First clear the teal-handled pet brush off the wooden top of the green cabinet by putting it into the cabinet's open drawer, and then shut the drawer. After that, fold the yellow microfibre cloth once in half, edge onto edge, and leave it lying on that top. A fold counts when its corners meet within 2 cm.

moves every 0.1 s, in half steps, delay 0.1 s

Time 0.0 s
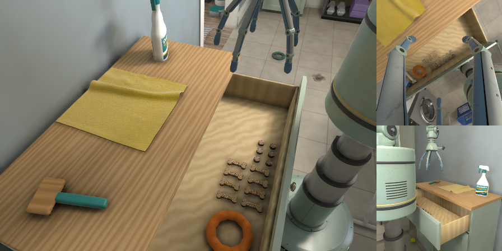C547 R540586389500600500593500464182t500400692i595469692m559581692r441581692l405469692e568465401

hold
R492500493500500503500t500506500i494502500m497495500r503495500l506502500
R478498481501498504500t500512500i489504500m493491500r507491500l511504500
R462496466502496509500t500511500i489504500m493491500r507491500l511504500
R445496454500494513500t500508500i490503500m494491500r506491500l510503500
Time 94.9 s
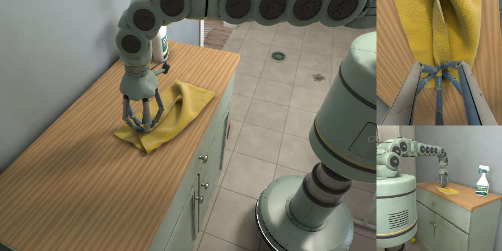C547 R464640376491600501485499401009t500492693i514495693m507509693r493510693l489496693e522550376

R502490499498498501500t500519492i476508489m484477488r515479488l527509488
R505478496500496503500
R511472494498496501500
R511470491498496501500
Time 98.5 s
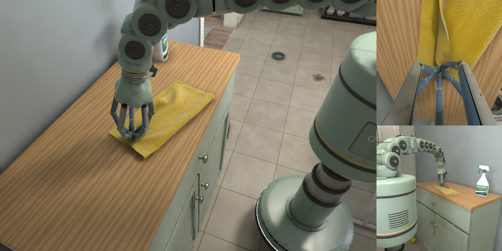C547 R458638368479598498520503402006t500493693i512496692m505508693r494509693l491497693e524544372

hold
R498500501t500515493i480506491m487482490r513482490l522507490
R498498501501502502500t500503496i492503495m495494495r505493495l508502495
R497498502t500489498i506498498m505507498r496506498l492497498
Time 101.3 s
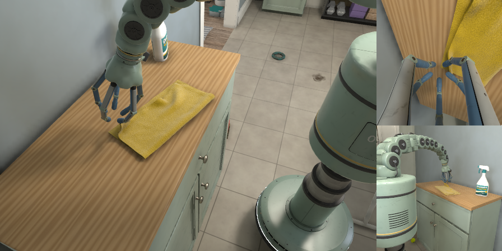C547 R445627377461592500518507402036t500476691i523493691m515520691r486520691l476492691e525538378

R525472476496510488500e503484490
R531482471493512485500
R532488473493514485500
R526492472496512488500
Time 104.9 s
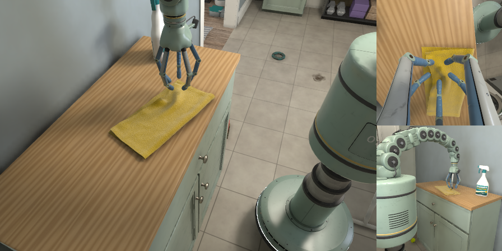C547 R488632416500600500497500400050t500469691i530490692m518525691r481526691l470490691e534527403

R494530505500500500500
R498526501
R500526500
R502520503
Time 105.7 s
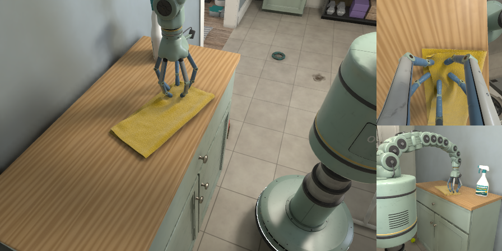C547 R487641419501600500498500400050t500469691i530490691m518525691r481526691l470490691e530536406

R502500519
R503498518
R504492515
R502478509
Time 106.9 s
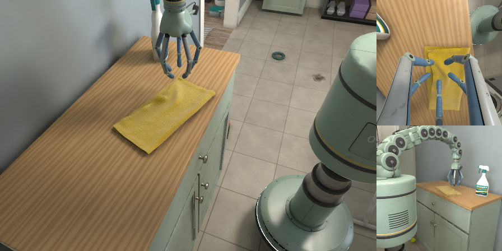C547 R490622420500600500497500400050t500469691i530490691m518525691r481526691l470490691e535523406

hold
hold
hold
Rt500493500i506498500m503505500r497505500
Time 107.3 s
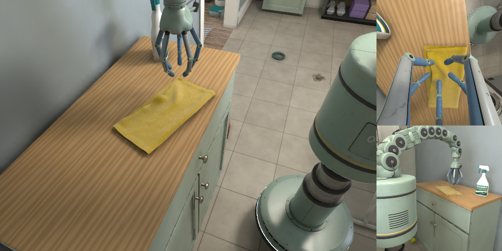C547 R490620419500600500497500400050t500469691i530490691m518525691r481526691l470490691e536521406

Ri508497501m505507501
Rt500494500i508497501m505507501r497505500
Ri508497501m505507501
Rt500499500i508497501m505507501
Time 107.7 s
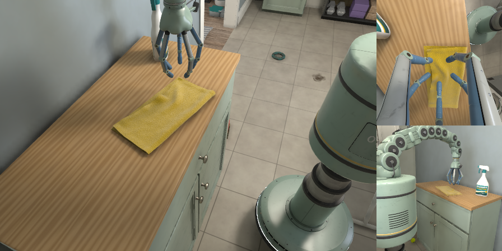C547 R490620419500600500497500400065t500462691i538488692m523532692r478531692l470490691e536521406

Ri508497501m505507501
Ri508497501m505507501
Ri509497500m505507500
Ri509497500m505507500
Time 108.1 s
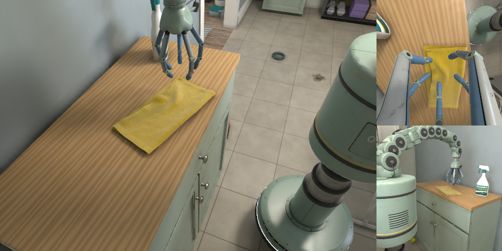C547 R490620419500600500497500400073t500461691i548484694m530541694r477531692l470490691e536521406

Ri509497500m505507500
Ri509497500m505507500
Ri509497500m505507500
Ri509497500m505507500
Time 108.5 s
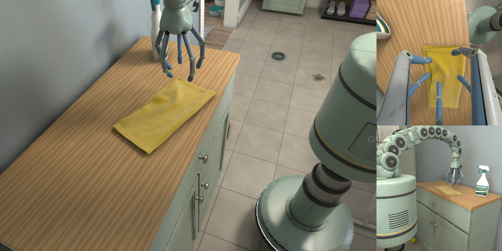C547 R490620419500600500497500400080t500461691i559481694m536549694r477531692l470490691e536521406

R497506502502506499500i509497499m505507499
R494512502502512499500i509497499m505507499
R491516502502514499500i509497499m505507499
R492516503502516499500i509497499m505507499
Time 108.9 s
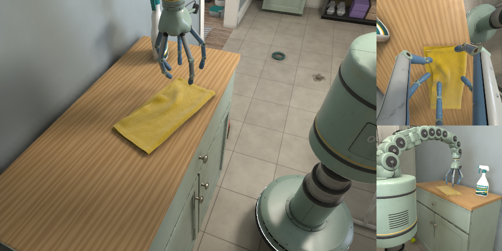C547 R489622419501600500492501400087t500461691i571477693m542558693r477531692l470490691e535522405

R491518505503516500500i509497498m505507498
R491518505503518500500i509497498m505507498
R491516502502518499500i509497498m505507498
R491516502502516499500i509497498m505507498
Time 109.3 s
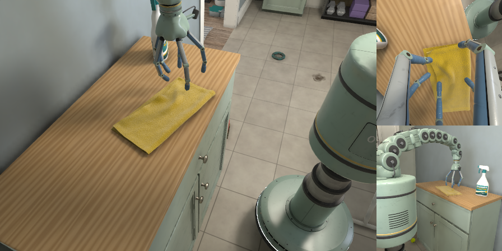C547 R488626420502600502479502402094t500461691i582473691m548567691r477531692l470490691e532527405

R490518503503516500500i509497498m505507498
R491520502503516500500i509497497m505507498
R491518502502518499500i508497497m505507498
R492516503502518499500i508497497m505507497
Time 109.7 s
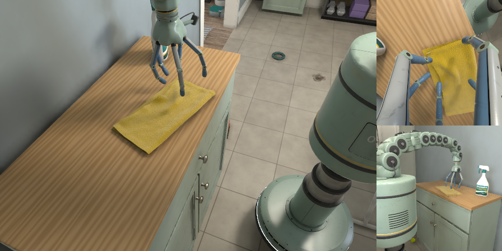C547 R486629421503600503468504405101t500461691i593470688m555575689r477531692l470490691e530532404

R491516505503516500500i507498498m505506498
R492518503503516500500
R491518502502518499500i504499499m502503499
R490516503502518499500i504499499m502503499
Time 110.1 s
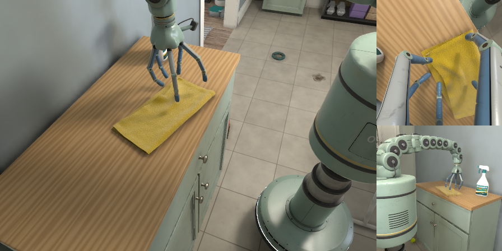C547 R484633422505600504456505411107t500461691i601467686m560583686r477531692l470490691e528538404

R492514503502514499500i504499499m502503499
R494514502503510500500i504499499
R497506500501506502500i504499499m502502500
R499502498i504499499
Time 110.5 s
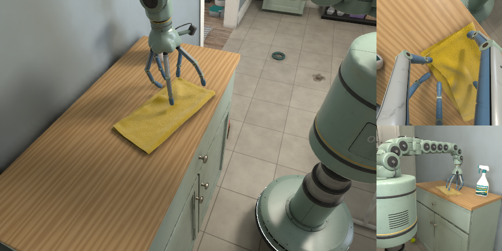C547 R483636422506600504447507415109t500461691i606466684m562585685r477531692l470490691e526545403

Ri504499499m502502500
Ri504499498m502503499
Ri504499498m502503499
Ri504499498m502503499
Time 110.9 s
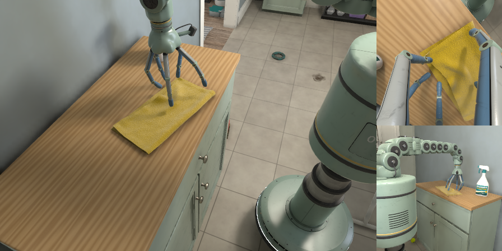C547 R482636422505600504447506416112t500461691i611464683m564589685r477531692l470490691e526545403

R500504500t500501500m502503499
R500512500i502499499m502503499
R498520501i502499499m502503499
R498522501m502503499
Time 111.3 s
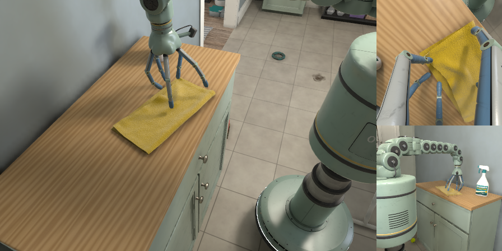C547 R482637422505600504447506416115t500462691i615463681m567593683r477531692l470490691e526545403

R500520500m502503499
R500520500i502499500m502503499
R500516500t500501499m502503498
Ri502499499m502503498
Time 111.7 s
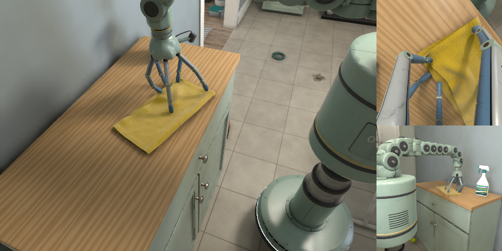C547 R482642422505600504447506416118t500462691i617462680m570597682r478531691l470490691e525549403

Ri503499498m502503498
Rt500501500
hold
Rt500491501m501501500
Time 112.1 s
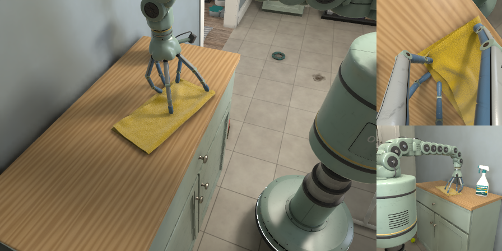C547 R482642422505600504447506415119t500463691i620461679m572599680r478530691l470490691e526549404

hold
Rt500492500m501502499
R503504500t500493500m501502499
Rt500493500
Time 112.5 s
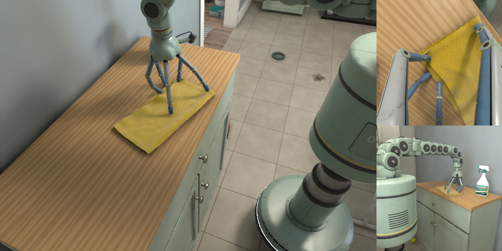C547 R482642422504600504447506415126t500455691i620461678m573601679r478530691l470490691e526549403

Rt500493500
hold
hold
hold
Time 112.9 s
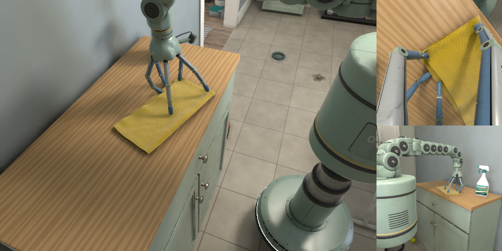C547 R482642422504600504447506415131t500448691i620461678m574602679r478530691l470490691e526549403

Rt500499499
Rt500500499
hold
hold
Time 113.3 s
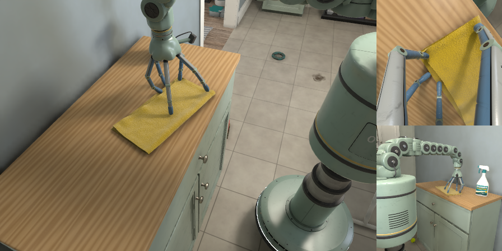C547 R482642422504600504447506416131t500448690i620461678m574602679r478530691l470490691e526549403

R503494500
R503482500
R500470500
R500462500
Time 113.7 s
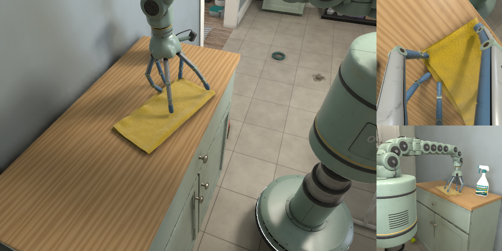C547 R482639422505600504447506416132t500448690i620461678m574602679r477531691l470490691e526547403

R502454496500496500500
R507448492498490501500
R512450486497482502500
R518456484496476501500
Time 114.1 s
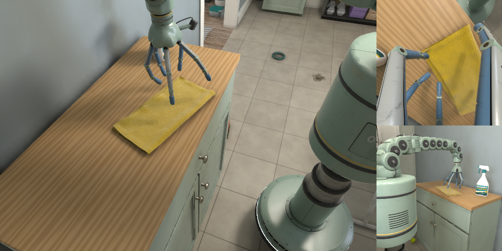C547 R483629421503600504451505413132t500448690i620461678m574602679r477531691l470490691e527539403

R519460483494474502500
R517466482495476504500
R516474485496482501500
R507478490497488500500
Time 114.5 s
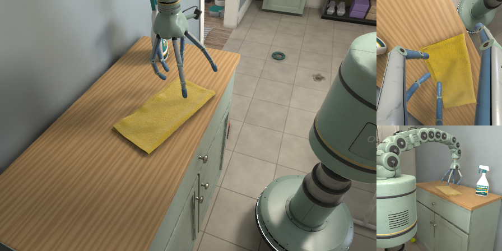C547 R487622417500600501468501405132t500448690i621461678m574602679r477531691l470490691e532525403

R505492496497494500500
hold
hold
hold
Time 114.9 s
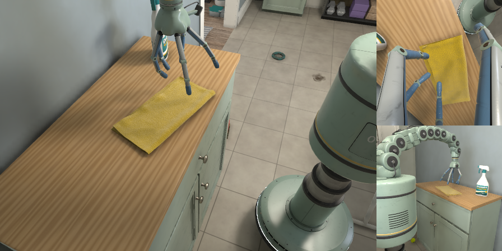C547 R488620416500600500471500404132t500448690i621461678m574602679r477531691l470490691e534522403

hold
R511490491500498500500t500480502i466511512m479471512r480527500l465489501
R522480483t500474502i454515513m471461513r477532500l455486500
R536466475500496500500t500473501i466511509m479471509r477531499l457486499
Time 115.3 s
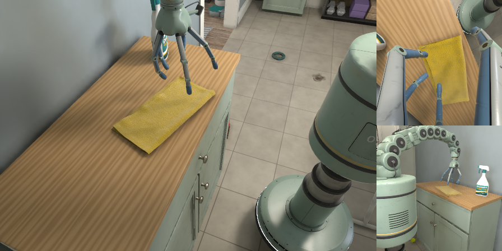C547 R489619415500600500472500404138t500436691i602467686m563587687r467545693l453485693e535521403

R547460469t500481500i493502502m496495502r486520499l473491498
R550454464500496497500t500483499i510497500m507509500r489515499l481494499
R554452461500494497500t500487501i515495501m509513500r490514500l483495500
R555452463499494498500
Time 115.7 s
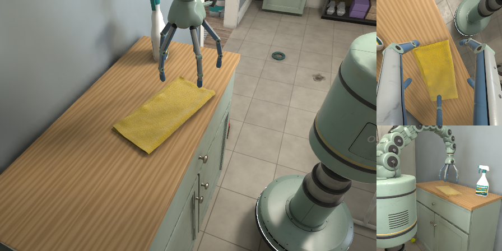C547 R499610408500600501475501403171t500408691i587472691m554575691r446574691l412472692e543508399

R553452464499496498500t500495500i505498500
R549456465498496497500t500496499
R546460467499496496500
R536468475499496496500
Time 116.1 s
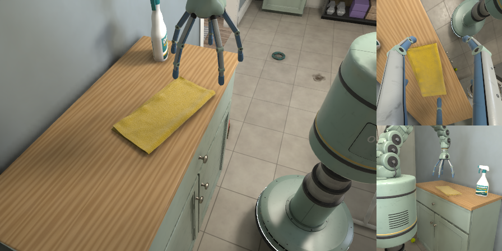C547 R510601401499600500478500402182t500400692i595469691m559581691r441581692l405469692e554496394

R525476480
R513490490
hold
hold
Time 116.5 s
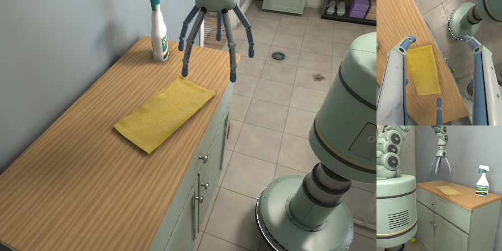C547 R515597397501600500480500402182t500400691i595469691m559581691r441581692l405469692e559491392

hold
hold
hold
hold
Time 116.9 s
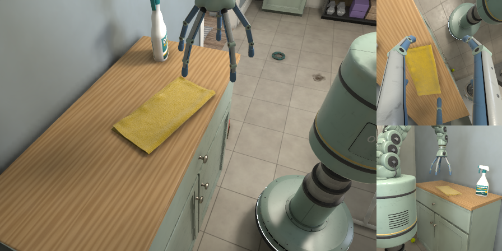C547 R515597397501600500480500402182t500400691i595469691m559581691r441581692l405469692e559491392

hold
hold
hold
hold
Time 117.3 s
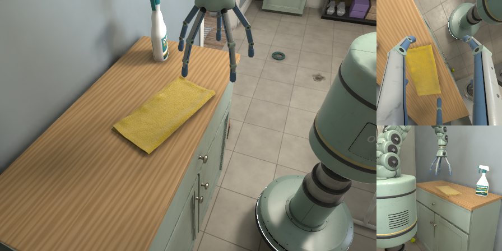C547 R515597397501600500480500402182t500400691i595469691m559581691r441581692l405469692e559491392

hold
hold
hold
hold
